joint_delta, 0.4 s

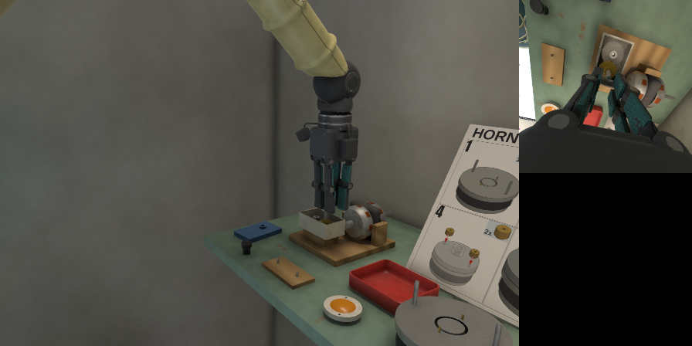R joints 144 -11 -2 97 13 -47 92, 780 -147 111, 1 0 -100, 99 -10 1, 22. Torso joints 505. Camera 204 -656 367, 59 76 -26, 79 -61 0

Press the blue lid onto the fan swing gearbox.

R522520559509434494356516
